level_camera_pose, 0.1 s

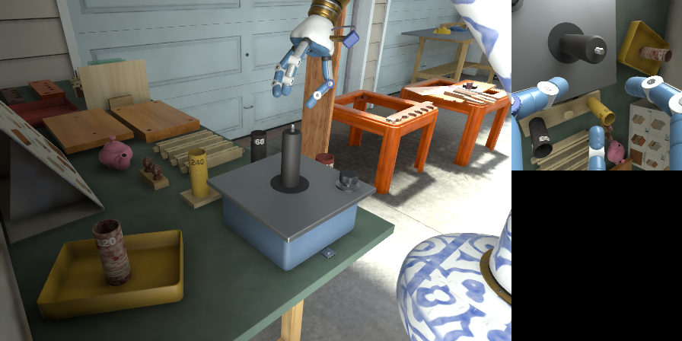R 72 184 669, -37 86 -36, -91 -41 -3, 65, tips 0 -40 147, 35 20 147, -35 20 147. Camera 357, 0 47 88, 100 0 0
R518546417463586464409459497065t500500500i500500500m500500500

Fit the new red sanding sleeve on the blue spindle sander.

R527548423457583464410462521065
